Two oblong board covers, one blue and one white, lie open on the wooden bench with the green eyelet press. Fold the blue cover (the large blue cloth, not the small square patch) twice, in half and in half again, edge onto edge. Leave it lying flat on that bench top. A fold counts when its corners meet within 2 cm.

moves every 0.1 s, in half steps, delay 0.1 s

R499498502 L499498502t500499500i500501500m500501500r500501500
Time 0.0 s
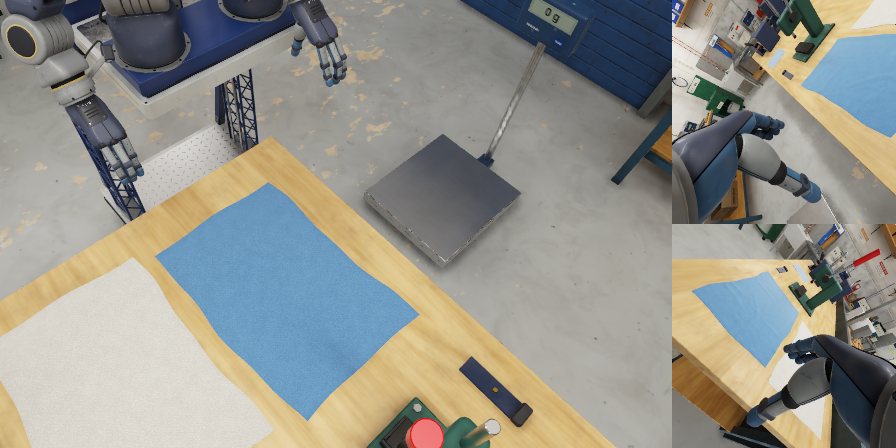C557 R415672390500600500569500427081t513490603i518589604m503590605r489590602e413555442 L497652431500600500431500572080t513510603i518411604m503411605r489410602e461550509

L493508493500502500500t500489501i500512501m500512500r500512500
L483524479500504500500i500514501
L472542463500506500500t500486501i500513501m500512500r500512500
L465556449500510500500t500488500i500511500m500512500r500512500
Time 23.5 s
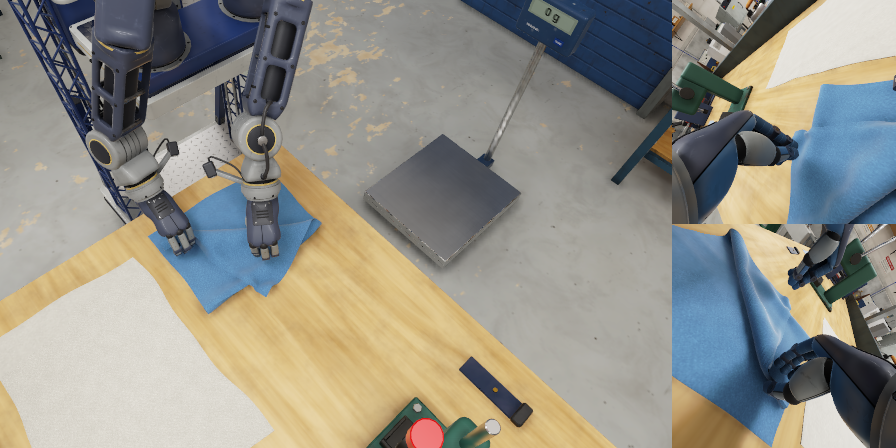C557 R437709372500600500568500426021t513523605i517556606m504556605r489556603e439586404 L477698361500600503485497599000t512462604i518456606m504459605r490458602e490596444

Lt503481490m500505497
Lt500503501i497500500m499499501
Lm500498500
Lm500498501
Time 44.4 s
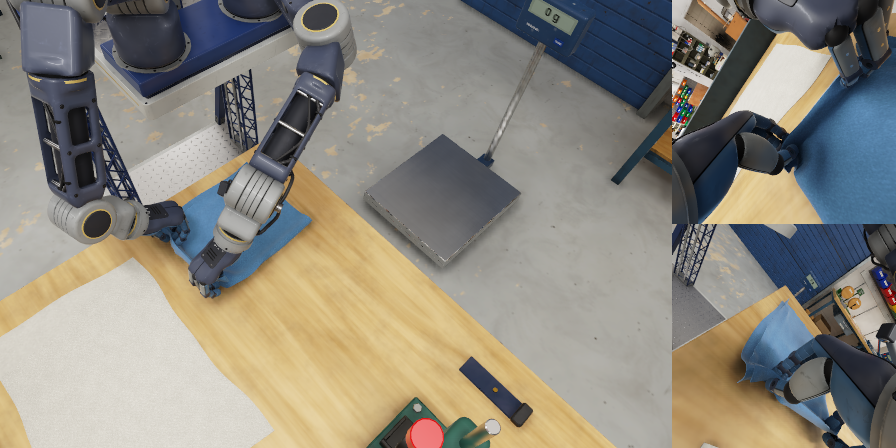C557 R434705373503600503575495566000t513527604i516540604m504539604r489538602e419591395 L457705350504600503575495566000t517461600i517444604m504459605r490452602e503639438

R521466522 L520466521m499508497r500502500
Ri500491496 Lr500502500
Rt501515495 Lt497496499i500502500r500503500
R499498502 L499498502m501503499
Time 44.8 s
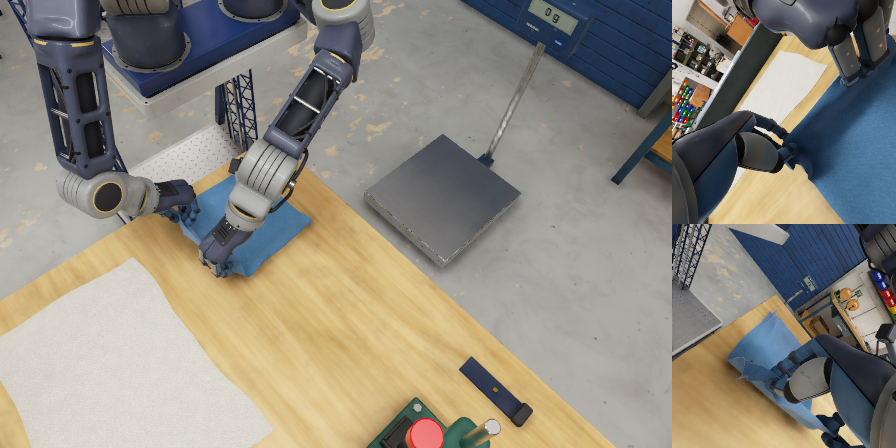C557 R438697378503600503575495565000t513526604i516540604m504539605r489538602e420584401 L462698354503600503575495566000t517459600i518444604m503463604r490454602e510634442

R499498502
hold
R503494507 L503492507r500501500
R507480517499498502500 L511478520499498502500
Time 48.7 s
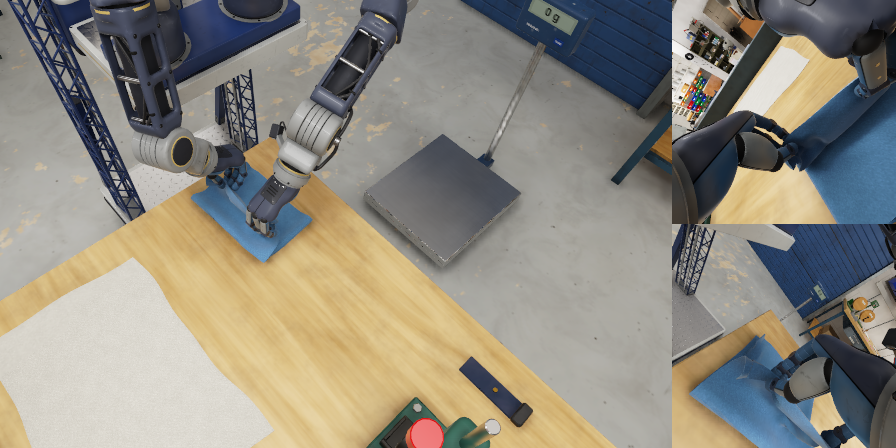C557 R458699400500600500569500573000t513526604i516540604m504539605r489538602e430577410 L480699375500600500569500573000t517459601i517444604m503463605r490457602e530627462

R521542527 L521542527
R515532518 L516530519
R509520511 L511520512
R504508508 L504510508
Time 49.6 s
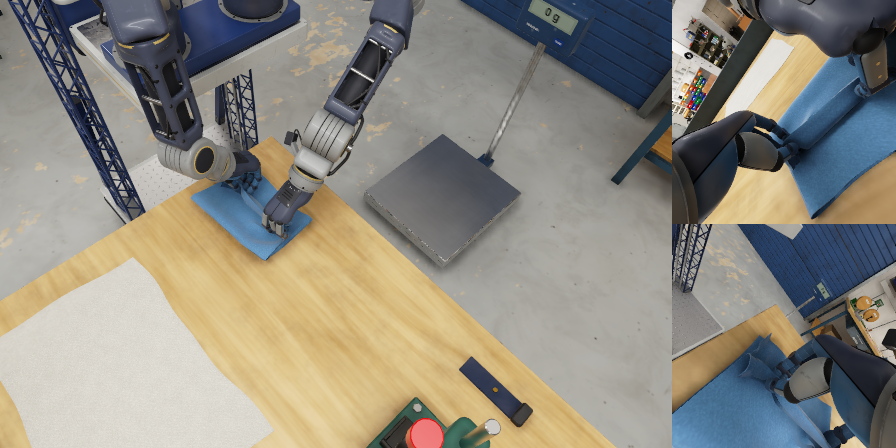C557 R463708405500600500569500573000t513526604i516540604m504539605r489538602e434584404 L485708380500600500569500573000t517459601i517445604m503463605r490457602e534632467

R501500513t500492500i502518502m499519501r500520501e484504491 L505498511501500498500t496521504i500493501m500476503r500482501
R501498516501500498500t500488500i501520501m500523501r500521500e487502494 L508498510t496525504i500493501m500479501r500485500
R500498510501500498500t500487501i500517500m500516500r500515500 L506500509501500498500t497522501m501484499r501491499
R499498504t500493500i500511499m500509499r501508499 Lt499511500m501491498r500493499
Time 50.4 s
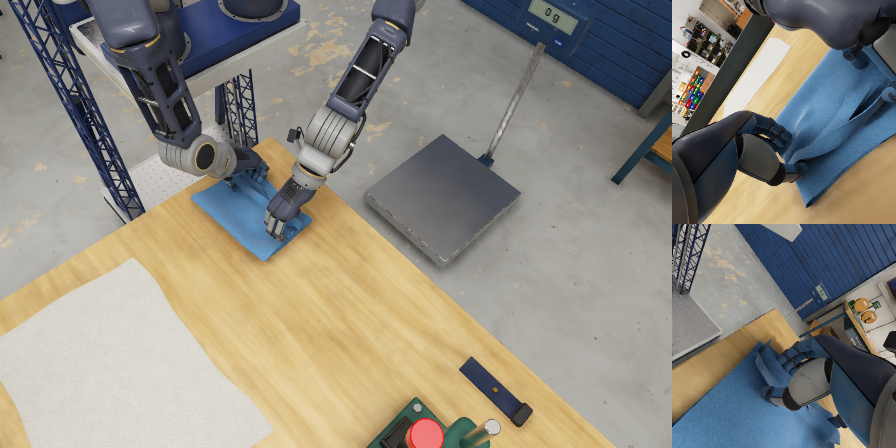C557 R463708408501600501568498573036t513515604i518563605m503563605r489563602e429585402 L486708382501600501569499573036t513486605i518437606m504436605r489436602e535631468

hold
L500498503
R501498516501500498500e489504495 L508498513501500498500e506502509
R506500533503500495500e475506490 L519498525505500496500e512496518
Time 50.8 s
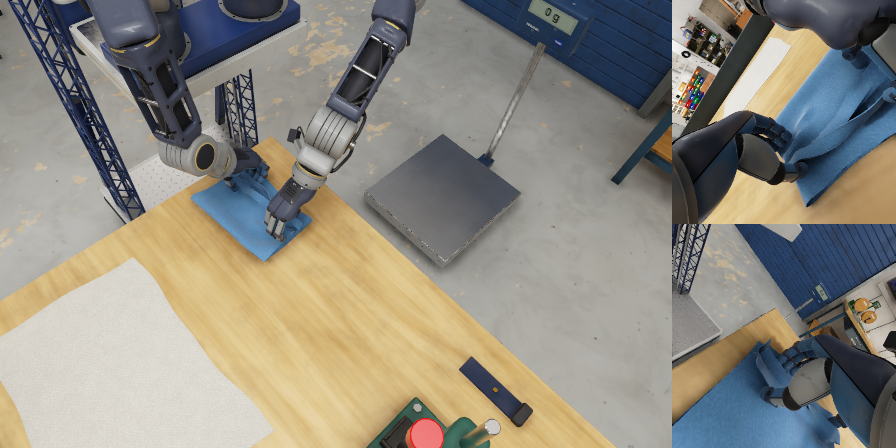C557 R463708408501600501568498573036t513515604i518564605m503564605r489564602e429585402 L486708383501600501569498573036t513485605i518437606m504436605r489436602e535631468

R507500546506500495500e469512485 L525500534506500495500e513490524
R508500547506500495500e465514483 L528500537506500495500e513488524
R506504543505500493500e464520478 L526504533505500493500e511490522
R505508538503500495500e464526475 L519508528503500495500
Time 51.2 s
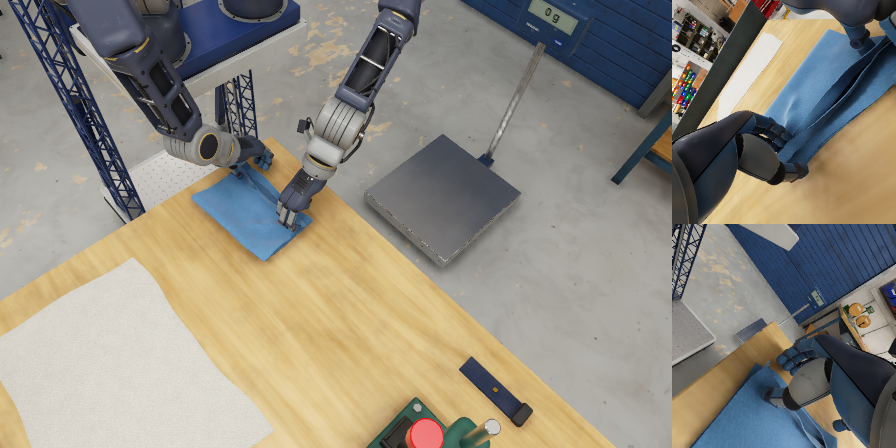C557 R465709417505600505568493573036t513515604i518564605m503564605r489564602e423587399 L492709390505600505568493573036t513485605i518437606m504436605r489436602e537629473

R503508527504500498500e473526479 L514510522504500498500
R503508517e486520485 L510508514
R501504508501500498500 L504504508501500498500
Rt501502501
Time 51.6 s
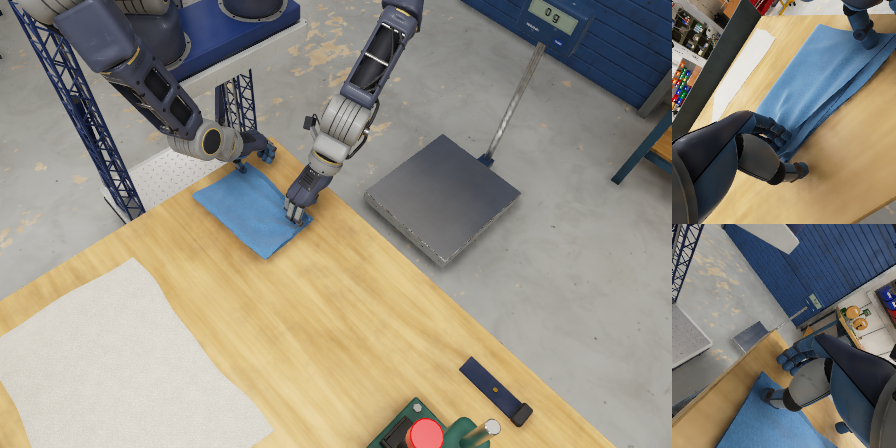C557 R466710422506600507568490573038t512513604i518564605m503564605r489564602e417591395 L495710393507600507568490572036t513485605i518436606m504436605r489436602e539629476

hold
Rt502503501 L500500503
R498490503 L500486503m499500500
R498470503t502504500e484478513 L500466503
R499446502t501502500e476460527 L499444502
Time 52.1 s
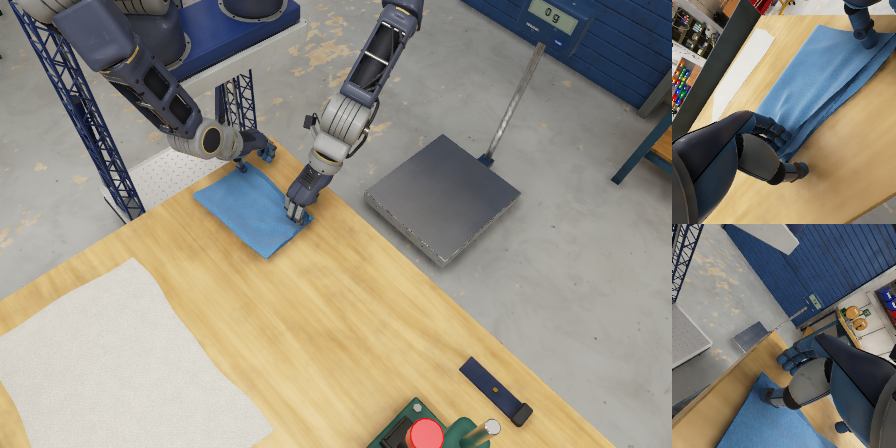C557 R466709422507600507568490573037t512514605i518564605m503564605r489564602e417590396 L495709394507599507568490572036t513485605i518436606m504436605r489436602e539628476

R499434502t500500499 L497432500
R499452502 L499452502m501500500
L499480502
R499496502
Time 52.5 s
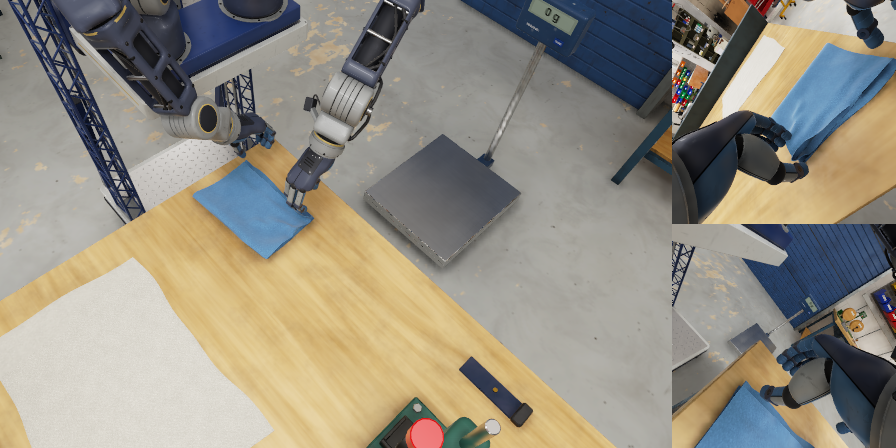C557 R466698423507599507568490573035t513516604i518564605m503564605r489564602e414581403 L496698394507599507568489572036t513485605i518437606m503436605r489436602e539621478

hold
hold
R489490495500502500500 L496498509495500504500
R475480483499506502500 L495496518489500512500
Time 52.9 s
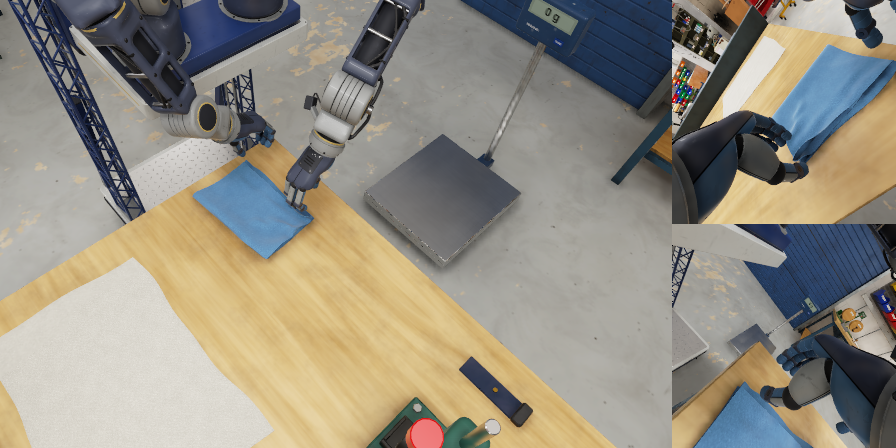C557 R466697422507599508568490572036t513515604i518564605m503564605r489564602e414580403 L495698394507600507568490572036t513485605i518437606m504436605r489436602e539621478

R463468472498510503500 L493496527483500517500
R452460464498512503500 L490496532478500521500
R447460461498514503500 L489496536474502523500
R447466461498514503500 L488498538473502525500
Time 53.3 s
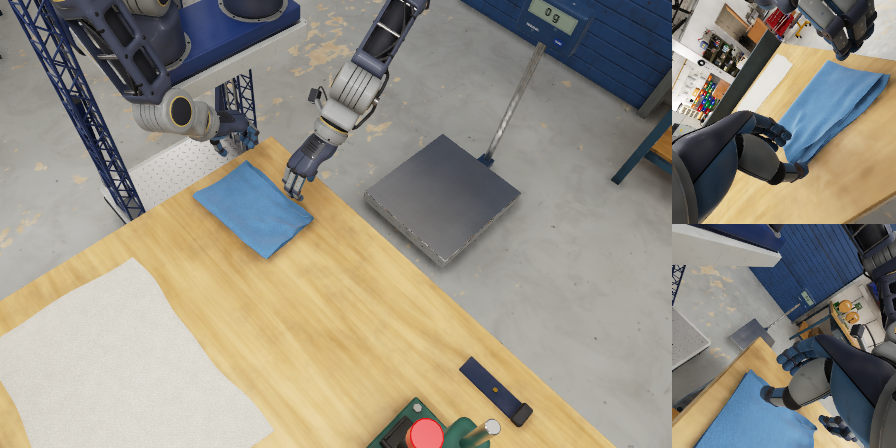C557 R457690415506600506574492567036t513515604i518564605m503564605r489564602e409574410 L493697399493600493568510572036t513485605i518437606m504436605r489436602e544626489

R447474461498512503500 L488502538474500526500
R445480459497512505500 L489504536474500526500e514608581
R447484458497514505500 L489508536476502524500e503624580
R448488459496514502500 L488510535476502524500e489626578
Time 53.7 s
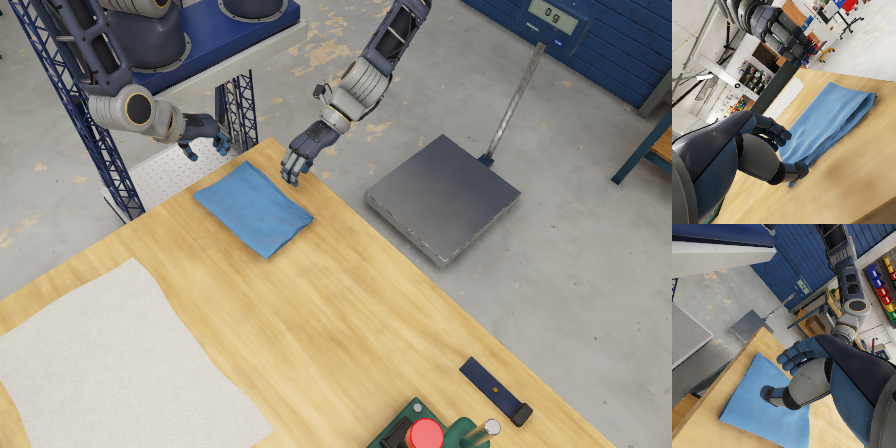C557 R445685406503600503581496559036t513515604i518564605m503564605r489564602e403568417 L490698407474593474564537567036t513485605i518437606m504436605r489436602e549644506

R447490461496514502500 L488510535474502526500e477620574
R447492461498512503500 L489510536474500526500e467612572
R454492465498510503500 L490510532478500521500e464592558
R463494472498510503500 L490508525482500515500e469568541
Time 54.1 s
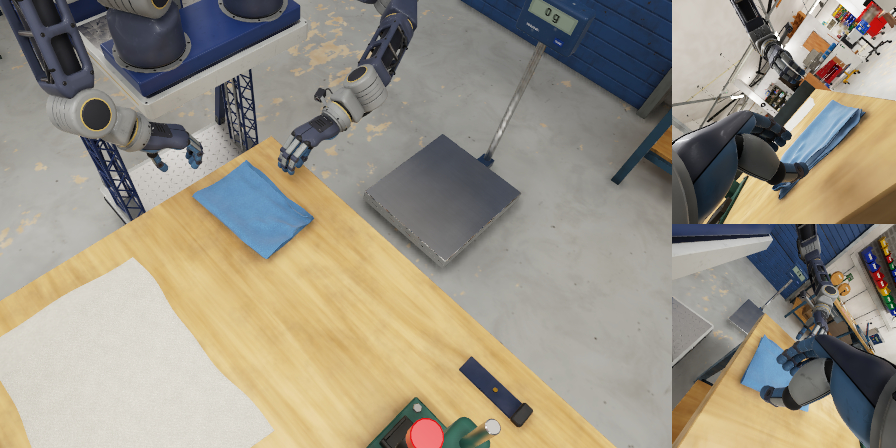C557 R434683397501600501586498551036t513515604i518564605m503564605r489564602e399567419 L487700413458580457555560558036t513485605i518437606m504436605r489436602e545670523

R477496484 L492504514489502509500e480538522
Le493514507
hold
hold
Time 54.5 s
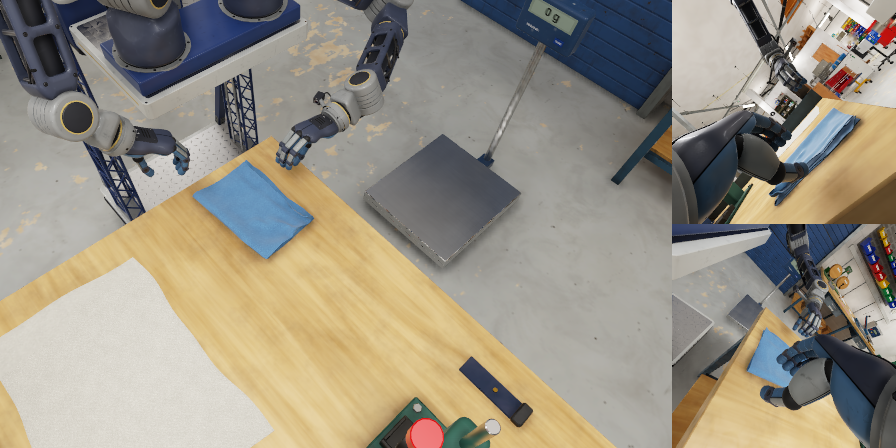C557 R430683394500600500588500548036t513515604i518564605m503564605r489564602e397567419 L486700416453574452552567553036t513485605i518437606m504436605r489436602e540680529

hold
L499498502
L500498497499502502500
L500500490495510507500e492518480
L498502482493518510500e492522463
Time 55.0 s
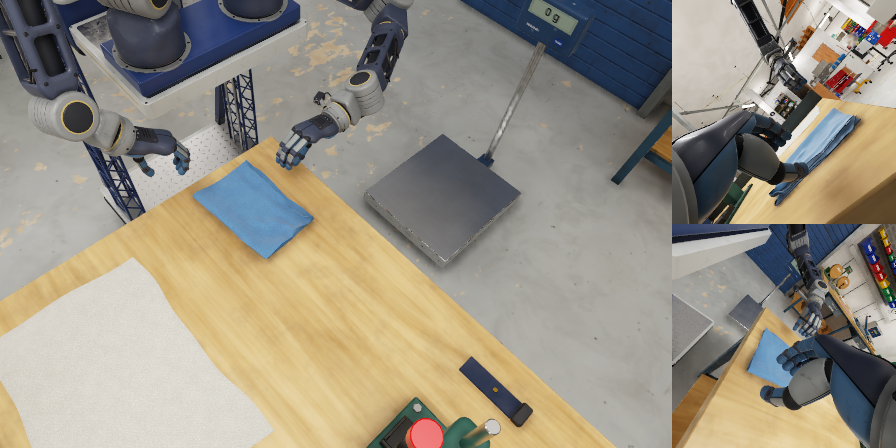C557 R430683394500600500588500548036t513515604i518564605m503564605r489564602e397567419 L486700415452574452552568552036t513485605i518437606m504436605r489436602e540681528

L497502473491524513500e496516446
L497502469490526515500e500506434
L497502466489528516500e500500427
L497500469490526515500e496500429
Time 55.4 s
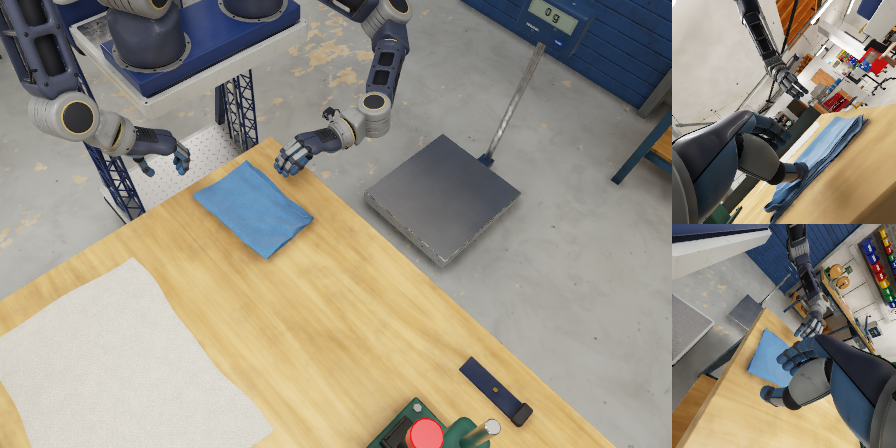C557 R430683394500600500588500548036t513515604i518564605m503564605r489564602e397567419 L486701410438566457553575539036t513485605i518437606m504436605r489436602e539684518

L498500474491520513500e494500439
L498500482493514510500e494500457
Le496502478
hold
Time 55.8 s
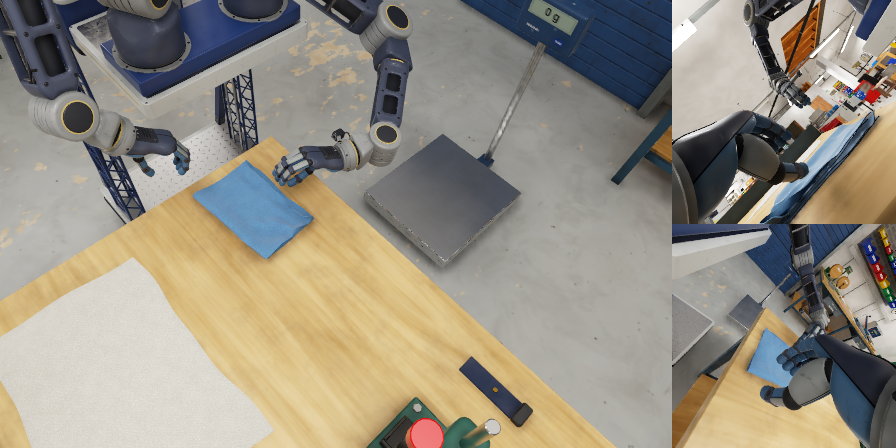C557 R430683394500600500588500548036t513515604i518564605m503564605r489564602e397567419 L485701404425556464550583525036t513485605i518437606m504436605r489436602e538684504

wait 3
L499500502
hold
hold
L490498510499492502500e502500518
L481498516498482503500e504502537
